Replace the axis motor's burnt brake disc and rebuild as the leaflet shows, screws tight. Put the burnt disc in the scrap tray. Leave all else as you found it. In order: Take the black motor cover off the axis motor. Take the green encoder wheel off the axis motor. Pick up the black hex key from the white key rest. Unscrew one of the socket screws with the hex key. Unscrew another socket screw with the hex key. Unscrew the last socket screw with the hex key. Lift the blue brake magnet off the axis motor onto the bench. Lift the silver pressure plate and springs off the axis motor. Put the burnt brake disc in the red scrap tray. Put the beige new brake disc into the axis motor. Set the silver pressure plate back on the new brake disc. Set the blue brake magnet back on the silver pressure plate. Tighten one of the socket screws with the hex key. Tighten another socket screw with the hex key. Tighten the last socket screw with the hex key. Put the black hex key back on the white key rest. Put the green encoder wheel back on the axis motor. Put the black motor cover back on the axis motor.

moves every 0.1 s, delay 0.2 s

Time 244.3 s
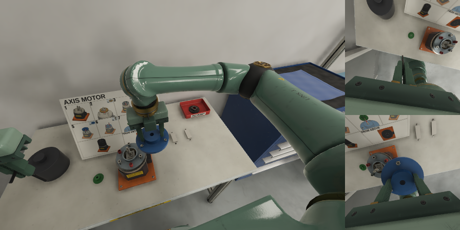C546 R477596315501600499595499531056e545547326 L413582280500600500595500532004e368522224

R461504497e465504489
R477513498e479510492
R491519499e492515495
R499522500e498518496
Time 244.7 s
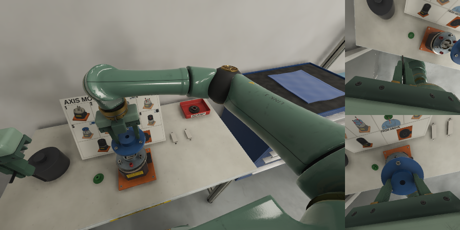C545 R459598314501600500595499531056e530549321 L413582280500600500595500532004e368522224

R501520500e501515497
R500511499e502507499
hold
hold
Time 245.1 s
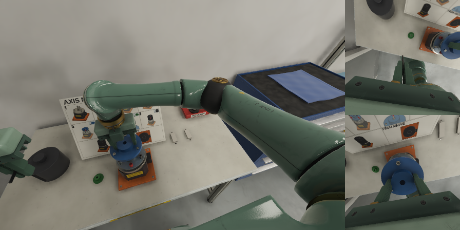C546 R457608314500600500595500531056e529556320 L413582280500600500595500532004e368522224

R501496499
hold
hold
hold
R501496499
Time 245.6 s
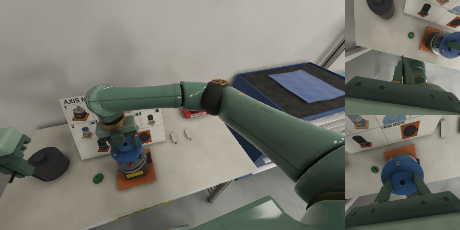C546 R458608314500600500595500531056e530555320 L413582280500600500595500532004e368522224

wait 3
R501498499
R501500499
R501502499
R500502499
R500502499
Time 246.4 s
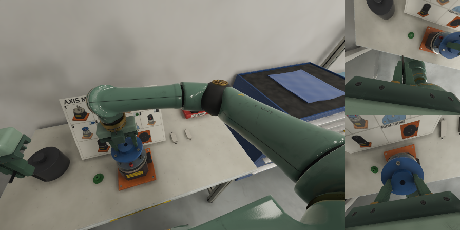C546 R458609314500600500595500531056e530556320 L413582280500600500595500532004e368522224

R500502499
R501502499
R501502499
R501502500
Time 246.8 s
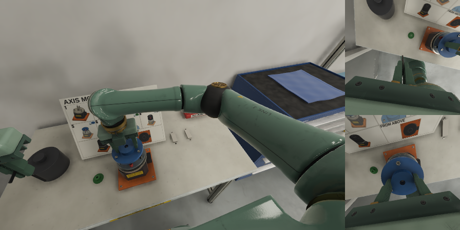C546 R458612314500600500595500531056e530558320 L413582280500600500595500532004e368522224

R500502500
R500502499
R500502499
R501502499
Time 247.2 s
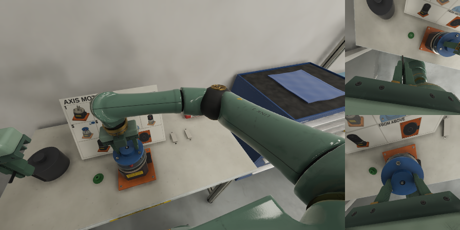C546 R458614314500600500595500531056e530559319 L413582280500600500595500532004e368522224

R501502499500500499500
R501502498
R501502498
R501501498
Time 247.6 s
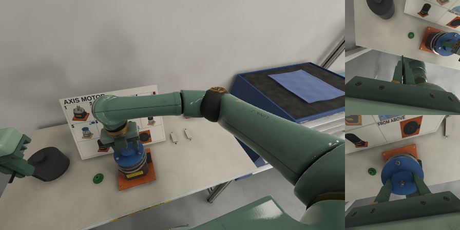C546 R458617314501600500595499531056e529561319 L413582280500600500595500532004e368522224

hold
hold
R500496500500500500500
hold
hold
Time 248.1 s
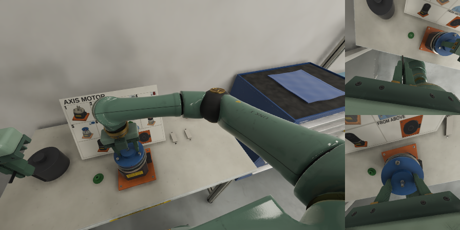C545 R458617313500600500595500531056e530561319 L413582280500600500595500532004e368522224

hold
hold
R500500499500500500514
hold
hold
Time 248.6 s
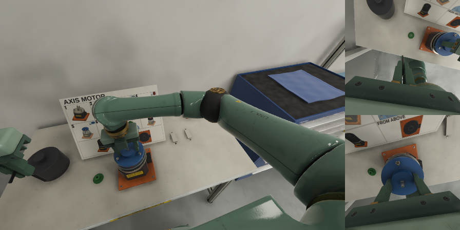C546 R458617314500600500595500531056e530561319 L413582280500600500595500532004e368522224

hold
R501496500
R501483499
R503467499 L503500501
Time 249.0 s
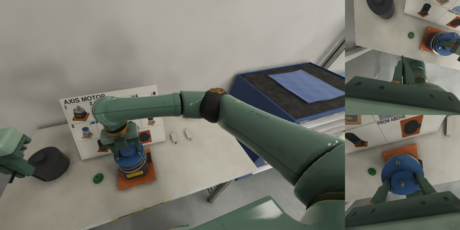C545 R458617314500600500595500531070e530561319 L413582280500600500595500532004e368522224

R507455501 L514502508
R514451504499500499492 L526505517
R529459509 L536507524500501500500
R543473514500500500493e541483513 L541509527
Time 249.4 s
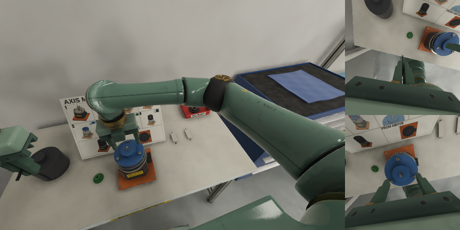C545 R460603314500600500595500531070e531553322 L417583282500600500595500532004e369521227

R552487516e551495511 L544509527
R555495517499500500493e553502507 L544508528
R555499517 L543508528
R556500517500501499493 L541509526501501499500
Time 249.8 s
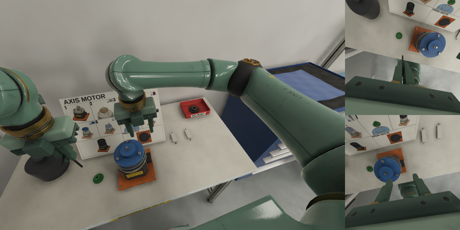C545 R479593321500600500595500531047e551545327 L435587295500600499595501532004e380518252

R556500516 L534507521
R556500516500500499493e553503492 L526504516
R555500516e552505488 L514502508
R553500516499500500496e548503485
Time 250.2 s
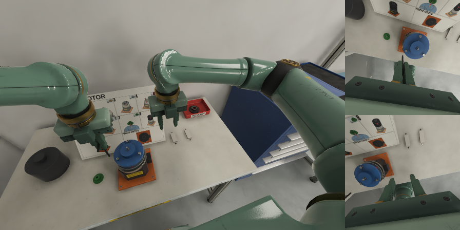C546 R499593327500600500595500530033e568545326 L448590304500600499595500531004e389518263

R545500513e539501485 L500499500
R534500509500500499500e530502487
R519500505e515501493
R507500502
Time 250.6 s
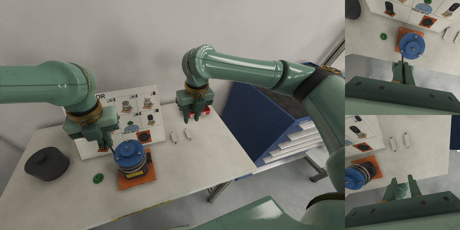C545 R520593334499600500595501531029e591547320 L450590305500600500595500531004e392518266

hold
hold
hold
L500499499
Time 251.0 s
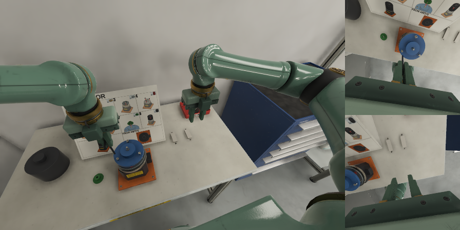C545 R522593334500600500595500531029e592547319 L450590305500600500595500531004e392518266

R500500500 L500496499
L500494500
L500497500500498500500
L500503500500496500500
L499504500500495500500
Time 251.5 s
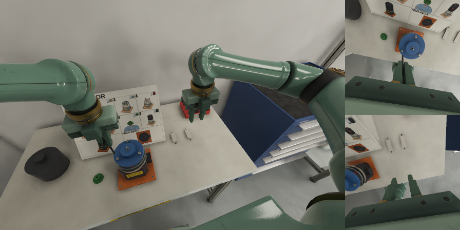C545 R522593334500600500595500531029e592547319 L450589305500600500595500531004e392517266

L499502500500495500500
L499500501500495500500
L499500501500495500500
L499500501500496500500
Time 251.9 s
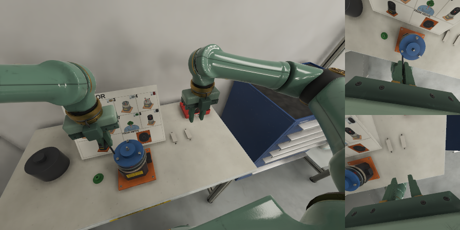C545 R522593334500600500595500531029e592547319 L450590305500600500593500538004e392517266

L498501501500496500500
L499507500500495500500
L499515500500495500500
L500521500500495500500
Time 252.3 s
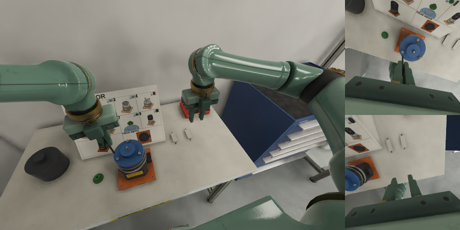C545 R522593334500600500595500531029e592547319 L449590306500600500590500543004e392517266

L500521500501496500500
L500514499501497500500
L500505499
hold
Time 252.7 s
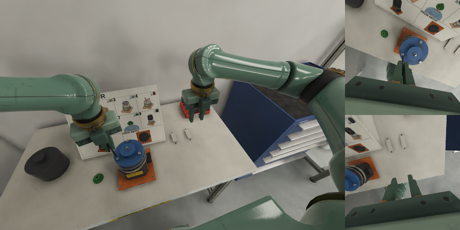C545 R522593334500600500595500531029e592547319 L449599306500600500587500549004e392522268

hold
hold
L501501499
L501503499
L501504499
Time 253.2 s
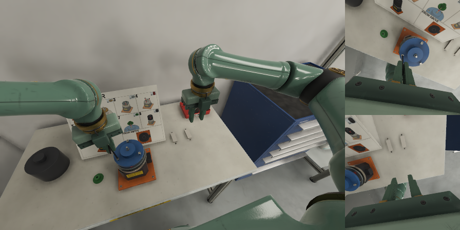C545 R522593334500600500595500531029e592547319 L449600306500600500587500550004e392522268

L500503499
hold
L500501499500512500500
L500501499499533500500
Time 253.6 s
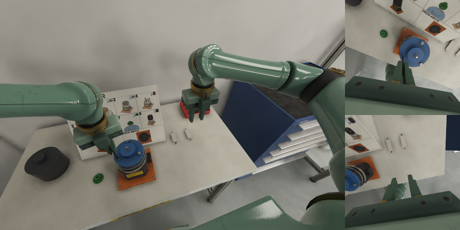C545 R522593334500600500595500531029e592547319 L449601306500600501587500550004e392523268

L500500499499548500500
L499500499500554500500
L500500500500555500500
L500500500500554500500
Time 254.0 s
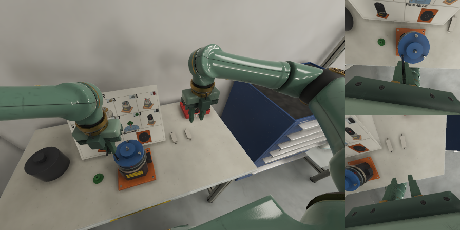C545 R522593334500600500595500531029e592547319 L449601306500600500600500503004e391526268

L500500500500554500500
L500500500500554500500
L501500500501554500500
L501500500501555500500
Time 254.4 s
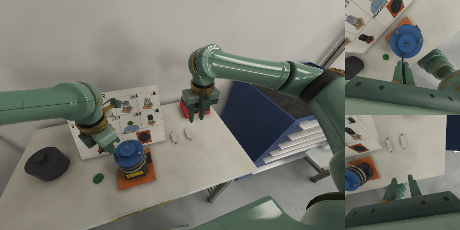C545 R522593334500600500595500531029e592547319 L448601306500600500565500424004e389534267

L501500500500555500500e497519498
L501500500500554500500
L501500500500555500500
L501500500501555500500
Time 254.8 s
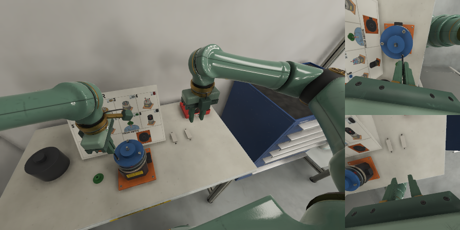C545 R522593334500600500595500531029e592547319 L448601306499600500493500400004e389541267

L501500500500555499500
L501500499500555499500
L501500499500555500500
L501500499501554500500
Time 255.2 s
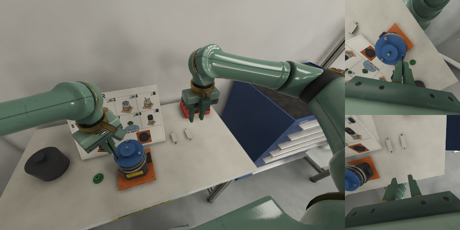C545 R522593334500600500595500531029e592547319 L449601306500600500424500435004e389547267

L500500499500554500500e502519498
L500500499500555500500
L500500500500555500500
L500500500500555500500
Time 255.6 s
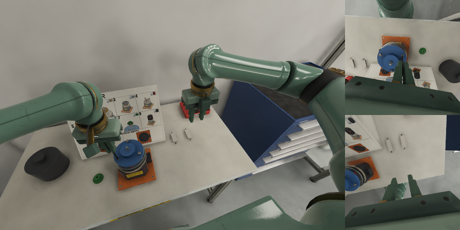C545 R522593334500600500595500531029e592547319 L449601306500600500400500508004e389553266

L500500499500554500500
L500500499501555501500
L500500499501554501500e506518498
L499500500500555501500
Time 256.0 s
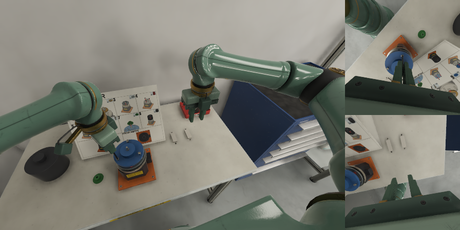C545 R522593334500600500595500531029e592547319 L449601306500600500428500569004e390558265

L499499500500542500500
L500496500500522500500
L500494500
L500494499500484500500
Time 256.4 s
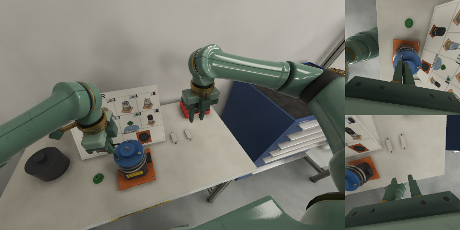C545 R522593334500600500595500531029e592547319 L449601306500600500488500599004e393565265

L500497499500461500500
L500499500500447500500
L500499500500443499500e496485502
L500499499500443499500
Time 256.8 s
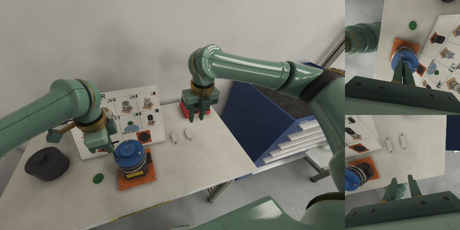C545 R522593334500600500595500531029e592547319 L449600306500600500446500584004e391559266

L500499499499444499500
L500500499499443499500
L500500499500444500500
L500499499500443500500
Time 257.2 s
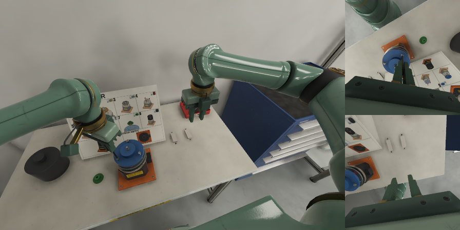C545 R522593334500600500595500531029e592547319 L449600306500600500402500518004e389552266

L501499500500443500500
L501499500499443499500e501487502
L500500499499444499500
L500500499500443499500
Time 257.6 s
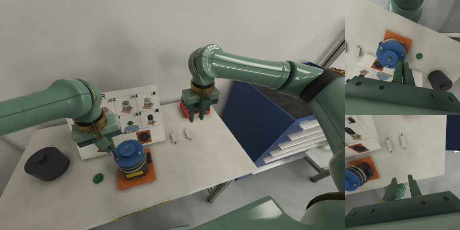C545 R522593334500600500595500531029e592547319 L449600306500600500420500441004e389545267

L500500499500444500500
L500499499499444500500
L500499499499443500500
L500499500500443500500
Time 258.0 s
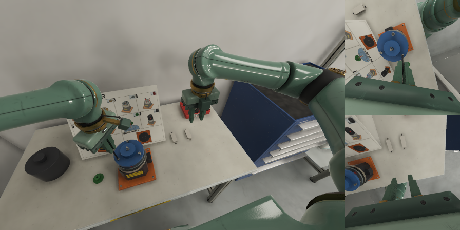C545 R522594334500600500595500531029e592547319 L449600306500600500488500401004e389539267

L501499500500444499500
L501500499500444499500
L500500499500443500500
L500499500500443500500
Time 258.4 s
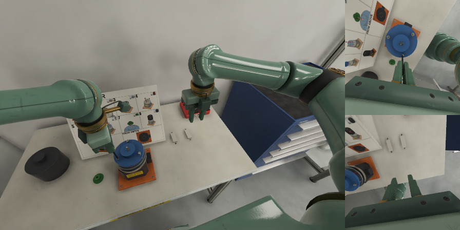C545 R522593334500600500595500531029e592547319 L449600306500600500564500424004e389532268

L500499500500443499500
L500499499500443499500
L500499499499444499500
L501499499499443500500e505487501
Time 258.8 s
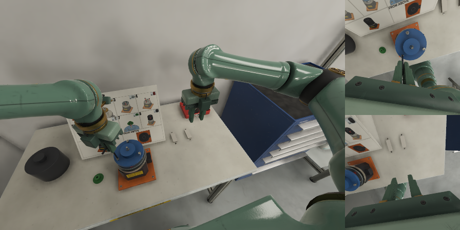C545 R522593334500600500595500531029e592547319 L449600306500600500600500495004e391525268

L500500500500444500500
L500500500500460500500
L500499500500481500500
hold
